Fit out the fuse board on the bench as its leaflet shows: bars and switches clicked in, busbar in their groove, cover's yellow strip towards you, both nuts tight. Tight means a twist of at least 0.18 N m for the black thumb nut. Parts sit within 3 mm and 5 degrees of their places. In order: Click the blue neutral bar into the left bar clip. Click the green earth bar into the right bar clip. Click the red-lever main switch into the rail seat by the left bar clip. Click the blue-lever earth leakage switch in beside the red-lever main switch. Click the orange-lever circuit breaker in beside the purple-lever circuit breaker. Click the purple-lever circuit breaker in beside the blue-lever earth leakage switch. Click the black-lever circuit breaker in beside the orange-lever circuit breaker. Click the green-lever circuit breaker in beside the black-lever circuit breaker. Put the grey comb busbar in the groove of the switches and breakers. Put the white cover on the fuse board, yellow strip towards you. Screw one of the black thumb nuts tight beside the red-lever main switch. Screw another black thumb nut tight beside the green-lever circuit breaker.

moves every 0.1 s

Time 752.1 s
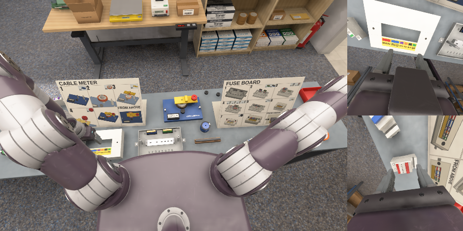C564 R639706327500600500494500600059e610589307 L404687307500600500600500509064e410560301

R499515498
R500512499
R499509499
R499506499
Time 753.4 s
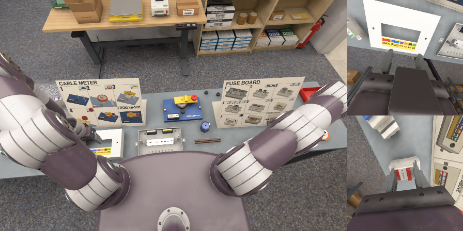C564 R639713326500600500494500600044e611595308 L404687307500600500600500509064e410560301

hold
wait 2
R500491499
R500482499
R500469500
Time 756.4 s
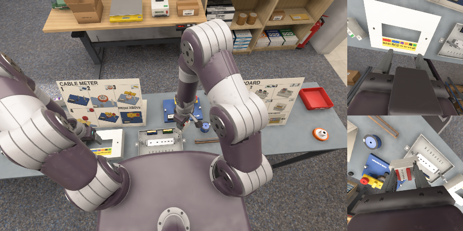C564 R509685330501600500444501417044e518559319 L404688307500600500600500509064e410561301

R442501484500467501500
R442499484500467501500
R442499484500468501500
R449506485499472501500
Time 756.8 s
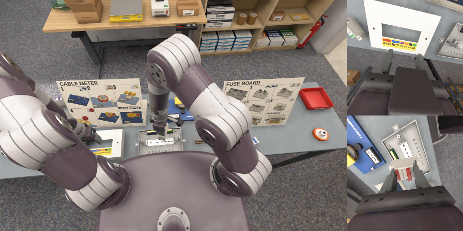C564 R487685324501600501482501402044e502561309 L404688307500600500600500509064e411561301

R457515487499477501500
R468526490500483501500
R479535494500490501500
R487538496
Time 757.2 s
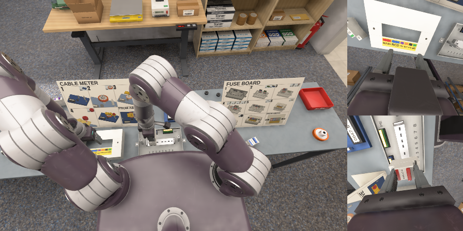C564 R473696320501600500508500400044e490572307 L404688307500600500600500509064e411561301

R491536498
R495527499501499501500
R498516499
R500507498
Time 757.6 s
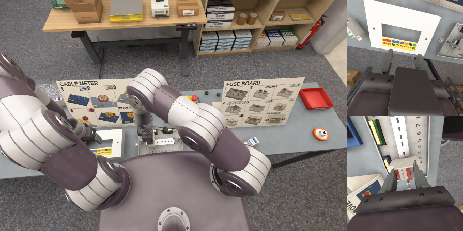C564 R470709320500600500510500400044e486584308 L404688307500600500600500509064e411561301

hold
R501499499
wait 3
R502499499
R502499500
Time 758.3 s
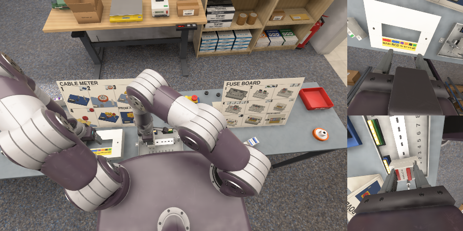C564 R470709320500600500510500400044e486585308 L404688307500600500600500509064e411561301

hold
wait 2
R500499498
R498499498500500501500
R496500498
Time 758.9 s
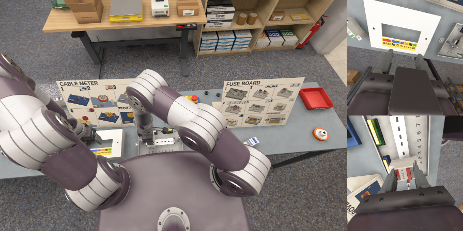C564 R469709320500600500510500400044e485585308 L404688307500600500600500509064e411561301

R496501498
R498502498
R500502499
R501503499
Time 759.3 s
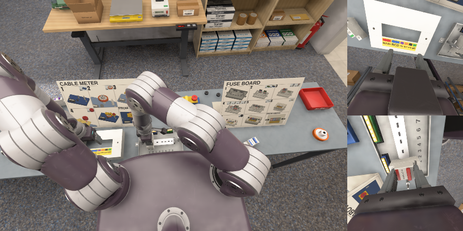C564 R468711319500600500510500400044e485586308 L404688307500600500600500509064e411561301

R501503499
R501503499
R501503499
R501503500
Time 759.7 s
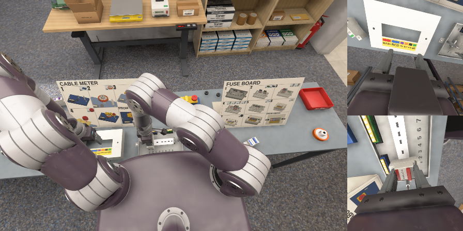C564 R468712319500600500510500400044e484588308 L404688307500600500600500509064e411561301

R501503500
R501505500
R501506500
R501499500
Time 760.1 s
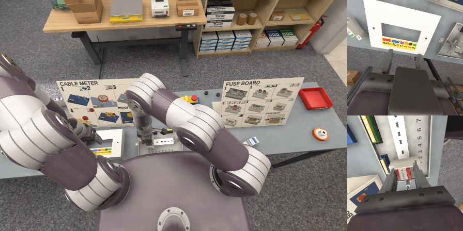C564 R468713320500600500510500400044e484588309 L404688308500600500600500509064e410561301

hold
hold
hold
hold
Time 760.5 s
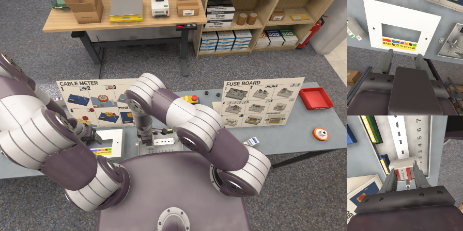C564 R468713319500600500510500400044e484588308 L404688307500600500600500509064e411561301

hold
R500499500500500500515
R500499500500500500510
R501500499
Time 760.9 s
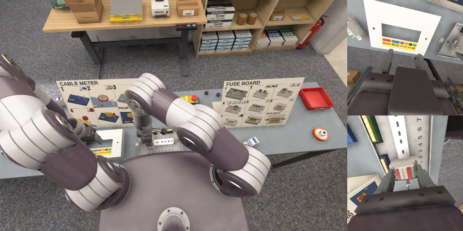C564 R468713320500600500510500400054e484588308 L404688307500600500600500509064e411561301

hold
R501497499
R501491499
R502484499
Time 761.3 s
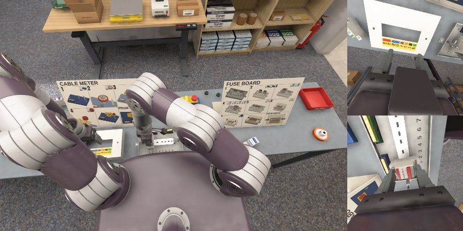C564 R468711319500600500510500400054e485587308 L404688307500600500600500509064e411561301

R506475500500502500500
R513471502500503500500
R525474505500506500500
R537480508500509500500
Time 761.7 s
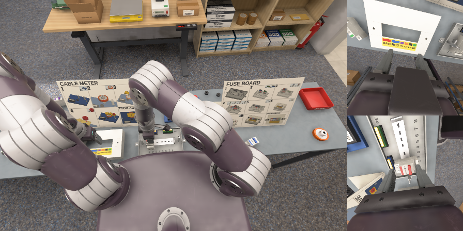C564 R474700321499600500504500400054e490576309 L404688307500600500600500509064e411561301

R548488510500512500500
R556496512500513500504
R560500514500514499500
R561500515499515499500
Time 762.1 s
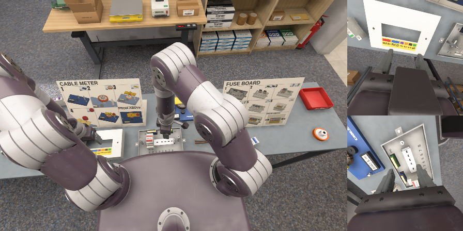C564 R496697327499600500486500401058e503571318 L404688307500600500600500509064e411561301

R561500513500515500497
R561500511500515500500e555501507
R561499512500515500500e558502500
R561499511500515500500e555501505
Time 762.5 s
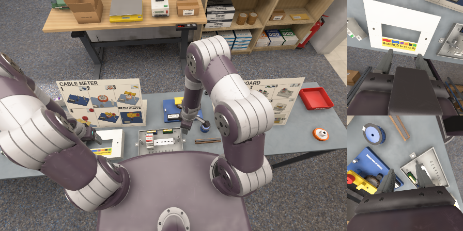C564 R518698332500600500467500406055e525571323 L404688307500600500600500509064e410561300

R560499511499515500500e553500508
R559498510499515500500e552500504
R559497505500515500504e552498499
R559497497501514500500e551498494
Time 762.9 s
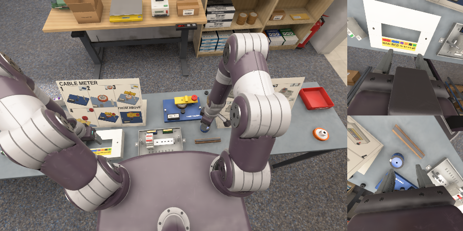C564 R547697336500600500444500417059e547570327 L404688307500600500600500509064e410561300

R559498489500514500500e551499487
R560498485500515500500e550500481
R560498483500515500500e549501477
R559498482500515500500e547501475
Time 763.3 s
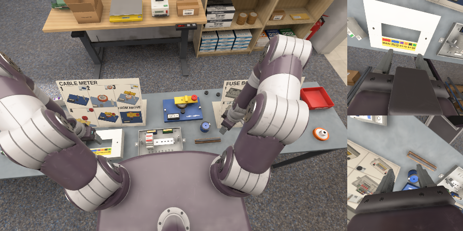C564 R572696330500600500428500431059e569570322 L404687307500600500600500509064e410561301

R558498482500515500503e544501473
R557499482500514500500e540503473
R555503482500513500496
R548507483500512499500
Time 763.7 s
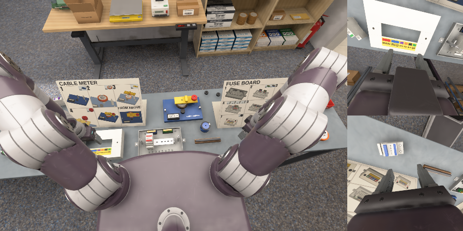C564 R596697322499600500415499447061e587571311 L404687307500600500600500509064e410561301

R537511486500509499500
R526512490500506499500
R514511494
R505508497500502499500
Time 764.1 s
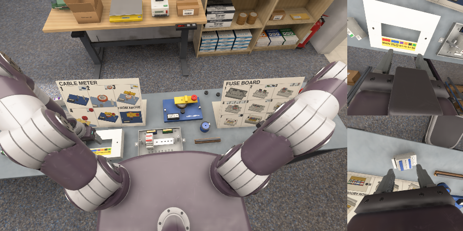C564 R608702318499600500410499456058e596577307 L404687307500600500600500509064e409561301

R501504499500501499500
hold
hold
hold
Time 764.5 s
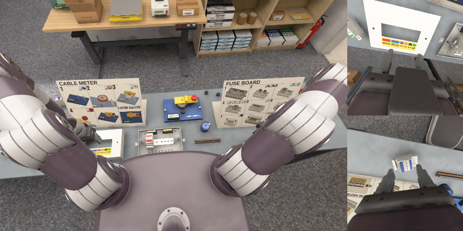C564 R608703318500600500410500457058e596578308 L404687307500600500600500509064e410561301

hold
hold
R499499499
hold
hold
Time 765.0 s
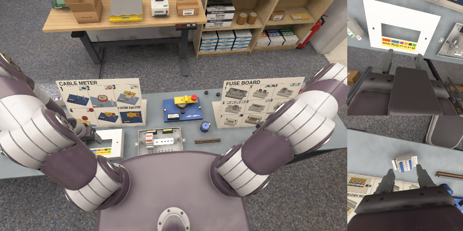C564 R608703318500600500410500457058e596578308 L404687307500600500600500509064e410561301

R500508499
R500517499
R499520498
R499518498
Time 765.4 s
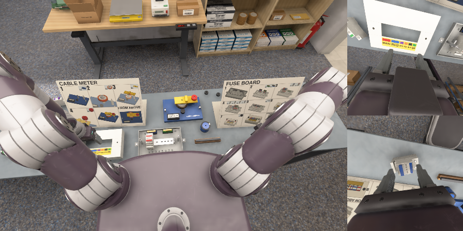C564 R608709318500600500410499457058e598583309 L404687307500600500600500509064e410561301

R499514498
R499510498
hold
hold
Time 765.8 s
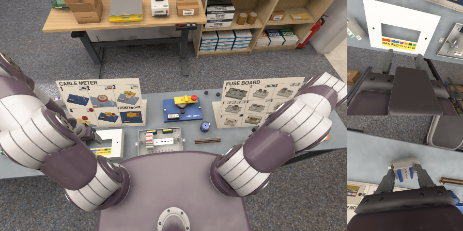C564 R608714318500600500410500457058e599588310 L404687307500600500600500509064e410561301

R500499499
R500500499501499500460
R500499500501499500460
R500499500500500500460
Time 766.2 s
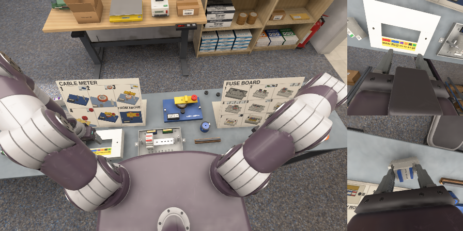C564 R608714318500600500410500456058e598588309 L404687307500600500600500509064e410561301

hold
hold
hold
R500499499500500500460
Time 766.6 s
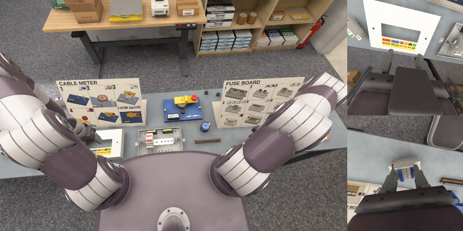C564 R608714318500600500410500456044e598588310 L404687307500600500600500509064e410561301

R500499499500500500490
R500499499500500500490
R500499499500500500490
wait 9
R498493499500501500500
R495487500500502500500
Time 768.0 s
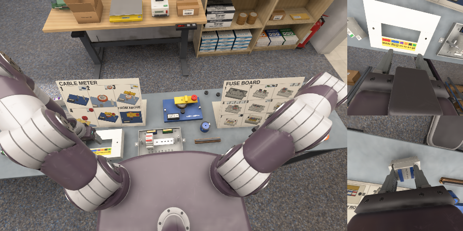C564 R607713318500600500410500457044e598587309 L404687307500600500600500509064e410561301

R485482504500506500500
R474478508500511500500
R461478514500517500500
R451480518500522501500
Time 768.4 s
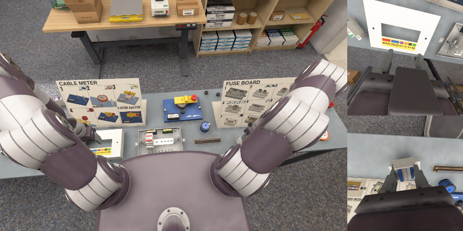C564 R599706321500600500405500468044e590578314 L404687307500600500600500509064e410561301

R444483520500524501500
R442484521500525501500
R441484521500526501500
R441484521500526501500e448486512
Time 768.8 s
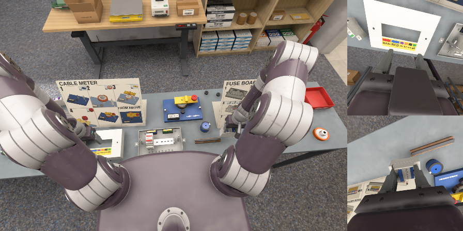C564 R572698330501600500400501509045e569572322 L404687307500600500600500509064e410561301

R441484519500526501500
R441483515500526501500
R441484509501526501500
R441484501501526501500e450486492
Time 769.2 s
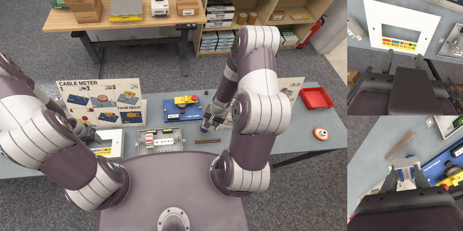C564 R547692335501600500412501547045e546566327 L404687307500600500600500509064e410561300

R440483493500526502500e450485490
R441483488500526502500
R440484486500526501500
R440486486500526501500
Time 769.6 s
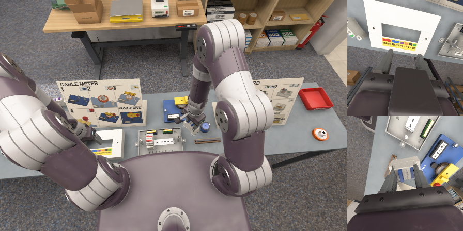C564 R521687332501600501436500577044e524560323 L404689307500600500600500509064e410562301

R439486485500526501500
R439484484499526501500e490505433
R441487485499525501500e470496466
R444493483496524498500e468503473
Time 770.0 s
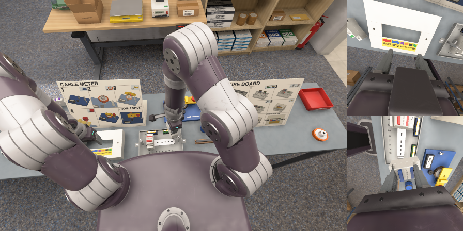C564 R497682325496600504468495595044e508556312 L404689307500600500600500509064e411562301

R450505487495520496500e467513482
R459518492497519493500e465524488
R469535497500515494500
R481548499502507498500
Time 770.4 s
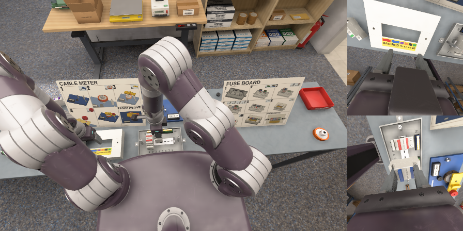C564 R481689321501600499489501599044e495565309 L404687307500600500600500509064e411561301

R493546499501502501500
R498539499
R500528498e494527503
R501516498e498516500
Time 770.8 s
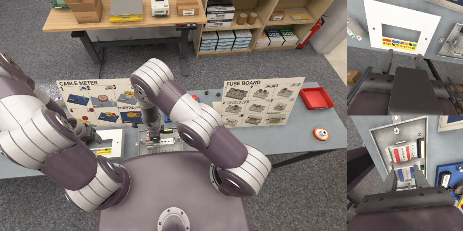C564 R478707321500600500490500600044e488581312 L404687307500600500600500509064e411561300

R501507498e501508498
Re503503497
Re506501495
hold
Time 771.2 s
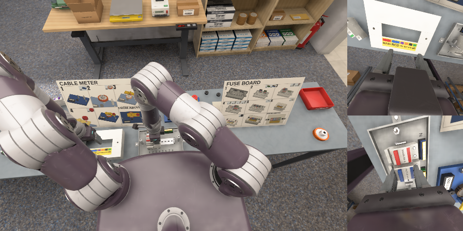C564 R478709320500600500490500600044e488583312 L404687307500600500600500509064e411561301

hold
hold
hold
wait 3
R502498499
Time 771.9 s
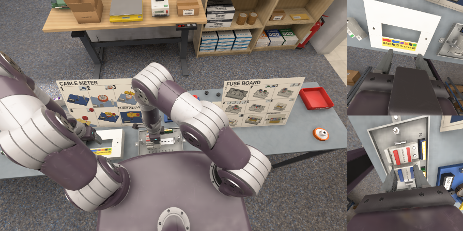C564 R478709320500600500490500600044e489583312 L404687307500600500600500509064e411561301

hold
hold
hold
R500500499
R498501499
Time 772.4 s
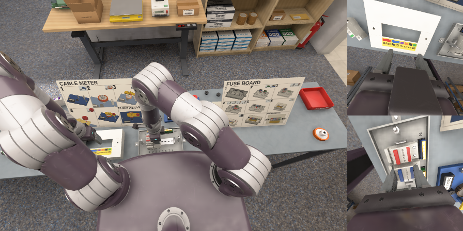C564 R478709320500600500490500600044e489583312 L404687307500600500600500509064e411561301

R498502498501500500500
R499503498
R500504498
R501503499
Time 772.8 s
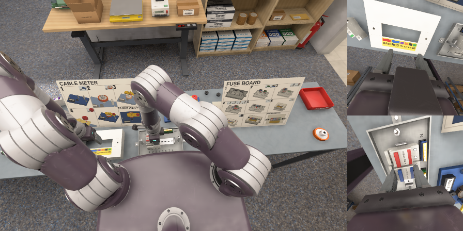C564 R478711320500600500490500600044e487585312 L404687307500600500600500509064e411561301

R501503499
R501503499
R501503499
R501503499
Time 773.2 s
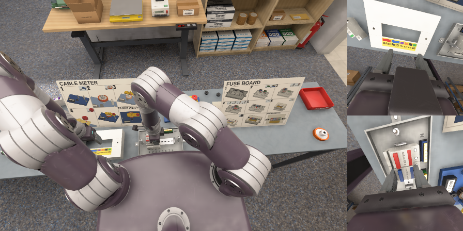C564 R478712320500600501491499600044e487586312 L404687307500600500600500509064e411561301

R501505499
R500506499
R500499499
hold
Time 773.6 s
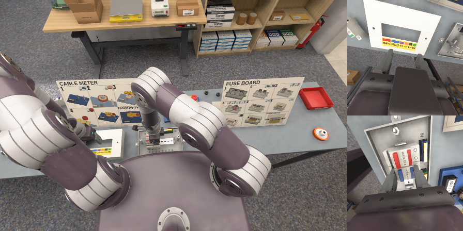C564 R477712320500600501491499600044e487587312 L404688307500600500600500509064e410561301

hold
hold
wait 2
R500499499500500500514
R500499499500500500510
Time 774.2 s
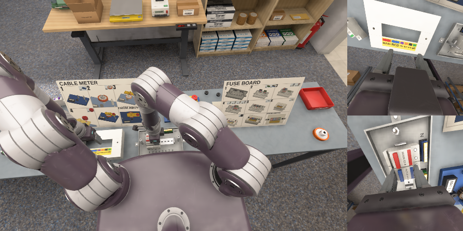C564 R478712320500600501491499600044e487586312 L404687307500600500600500509064e410561301

hold
hold
hold
hold
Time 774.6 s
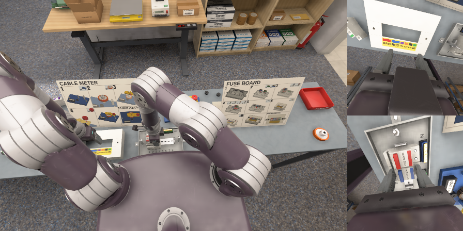C564 R478712320500600501491499600054e487586312 L404687307500600500600500509064e411561301

R502498499
R502492499
R503483499
R508474497
